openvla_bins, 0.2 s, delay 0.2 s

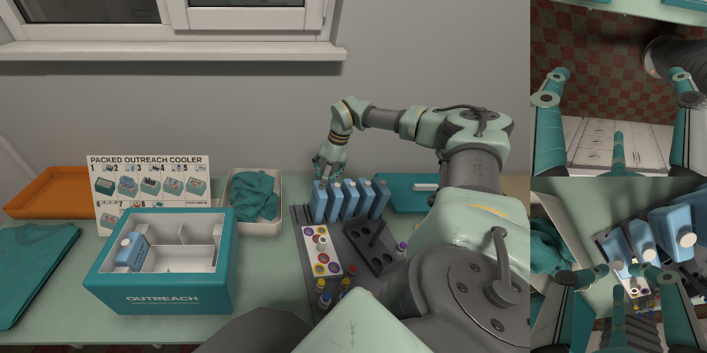R 204 4 781, -9 75 65, 63 55 -55, 32, tips 0 -24 146, 21 12 147, -21 12 146. L -605 183 73, 0 75 66, 79 -41 46, 142, tips 0 82 147, 71 -41 147, -71 -41 147. Base. Head -38 41. Camera 729, 0 -75 -66

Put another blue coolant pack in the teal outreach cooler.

128 128 128 128 128 128 58 128 128 128 128 128 128 128 128 128 128 128 128 128 128 128 255 128 128 128 128 128 128 128 128 128 128 128 128 128 128
